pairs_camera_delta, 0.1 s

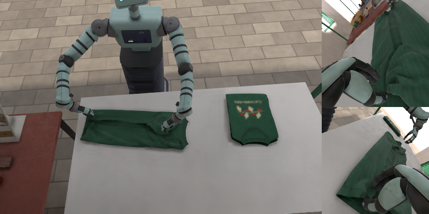R -473 53 1426, 4 49 87, 99 11 -11, 30, tips 13 18 105, 18 61 105, 3 61 105. L 42 129 1307, 4 50 87, 91 -38 18, 28, tips 13 -19 104, 18 -60 105, 3 -60 105. Base. Camera 1284, -4 -50 -87

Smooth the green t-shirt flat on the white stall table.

R: position x=+0 y=-3 z=-5 rotation rx=+0.0 ry=-0.1 rz=+0.0 grip=-1 thumb thumb_x=+0 thumb_y=+0 thumb_z=+0 index index_x=+0 index_y=+0 index_z=+0 middle middle_x=+1 middle_y=+0 middle_z=+0 | L: position x=+6 y=-17 z=-18 rotation rx=+0.1 ry=+0.0 rz=+0.0 thumb thumb_x=+0 thumb_y=+0 thumb_z=+0 index index_x=+0 index_y=+0 index_z=+0 middle middle_x=+0 middle_y=+0 middle_z=+0 | base forward=+0 left=+0 turn_left=+0.0
